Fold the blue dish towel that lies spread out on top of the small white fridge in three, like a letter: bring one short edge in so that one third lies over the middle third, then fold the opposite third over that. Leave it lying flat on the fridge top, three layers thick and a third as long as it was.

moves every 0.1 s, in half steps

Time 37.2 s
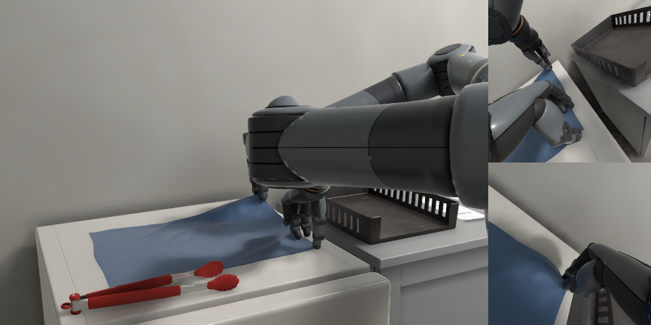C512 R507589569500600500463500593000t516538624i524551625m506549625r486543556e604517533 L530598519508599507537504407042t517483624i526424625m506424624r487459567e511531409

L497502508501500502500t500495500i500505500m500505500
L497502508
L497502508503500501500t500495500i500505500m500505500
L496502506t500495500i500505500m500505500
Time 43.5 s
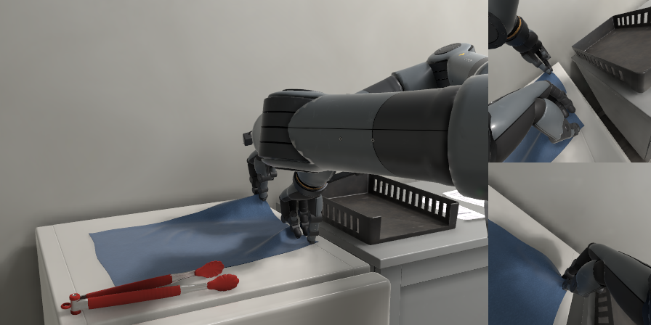C512 R507589569500600500463500593000t516538624i524551625m506549625r486543556e604517533 L529598523507599508537505407019t517472623i525437625m506437624r487460567e515528413

Lt500496500i500505500m500504500
L499502503t500496500i500505500m500504500
Lt500496500i500505500m500504500
Lt500496500i500505500m500504500
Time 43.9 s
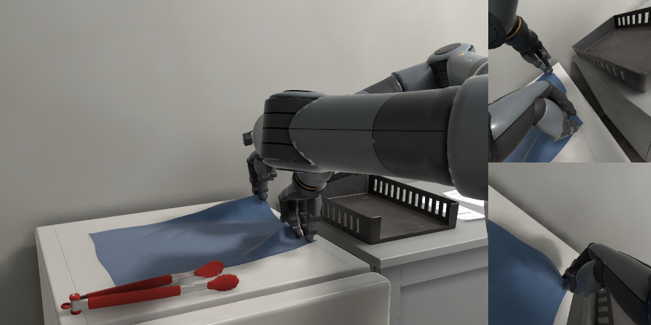C512 R507589569500600500463500593000t516538624i524551625m506549625r486543556e604517533 L529598524507599508537505407009t517467623i524443625m506442624r487460567e515528414

Lt500496500i500505500m500505500
Lt500496500i499506500m500505500
Lt500496500i499506499m500505500
Lt500496500m500505500
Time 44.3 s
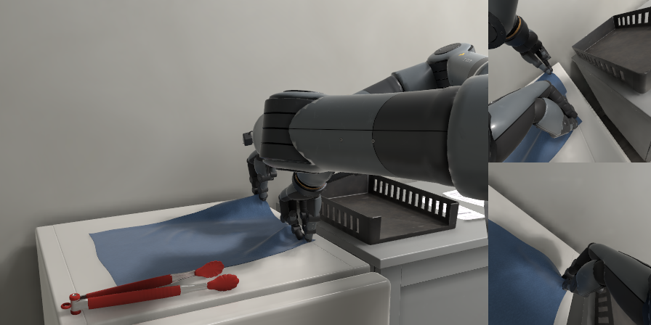C512 R507589569500600500463500593000t516538624i524551625m506549625r486543556e604517533 L529598524507599508537505407000t517463624i524449625m506447625r487460567e515528414

Lt500495500m500505500
Lt500494500m500504500
Lt500494500
Lt500493499
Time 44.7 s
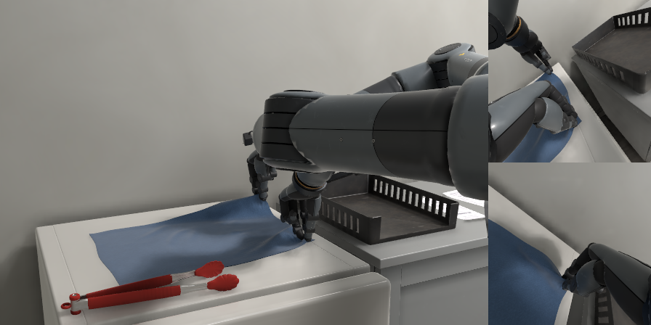C512 R507589569500600500463500593000t516538624i524551625m506549625r486543556e604517533 L529598524507599508537505407000t517461625i524449625m506452625r487460567e515528414

Lt501488496i500506498m500505497
Lt503473488i499514494m500512493r500500497
Lt506462478i498522489m500518488
Lt507461476i498524488m500518488r500500497
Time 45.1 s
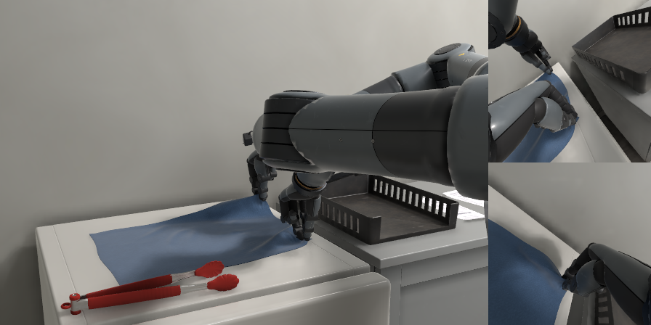C512 R507589569500600500463500593000t516538624i524551625m506549625r486543556e604517533 L529598524507599508537505407000t516455623i524449625m506455623r487460564e515528414

Lt507463477r500500497
Lr500500497
L502500499503500501500t506469482i498520491m500512492r500500499
L502500495508498503500t502491494i500503497m500494499r500500502
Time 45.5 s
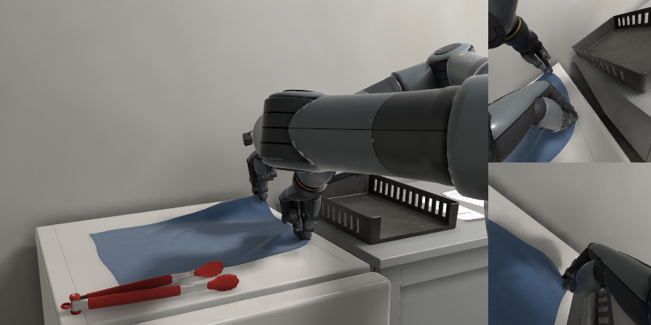C512 R507589569500600500463500593000t516538624i524551625m506549625r486543556e604517533 L529598524506599510537507407000t517455623i524448625m506455623r487460562e515528413

L503498492508498503500t500517500i501485500m500475502r500500505
L503498492t500526501i502477499m500471502
L501500493t500527503m500479502r500500503
L503500492t500516501m500489500
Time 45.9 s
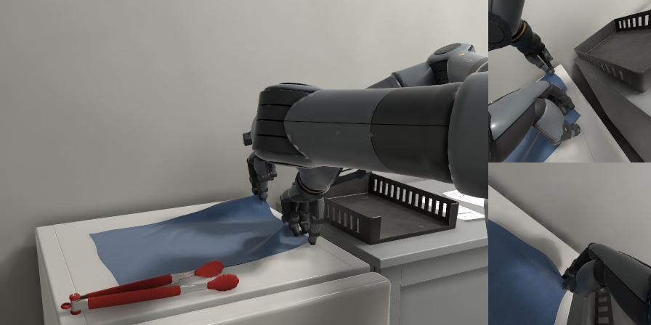C512 R507589569500600500463500593000t516538624i524551625m506549625r486543556e604517533 L530598522505599513538510408034t517477624i526426625m506427625r487460566e513526412

L503502492497500499500t500509500
L503502492t499507500
L502502495497502499500
L501502497497502499500t499505500
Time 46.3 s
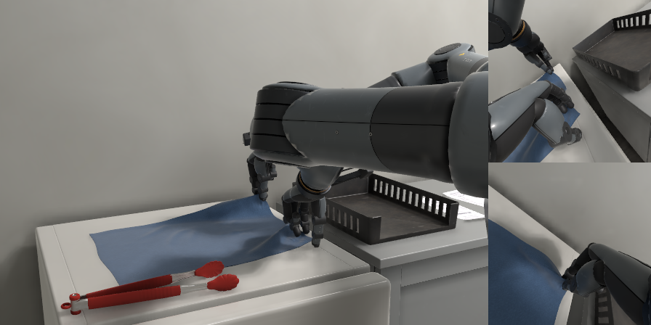C512 R507589569500600500463500593000t516538624i524551625m506549625r486543556e604517533 L530598521506599511537508407043t517483623i526424625m506424625r487460567e513525411

L499502498497500499500
L500502500497500499500
Lt500502500
Lt500501500
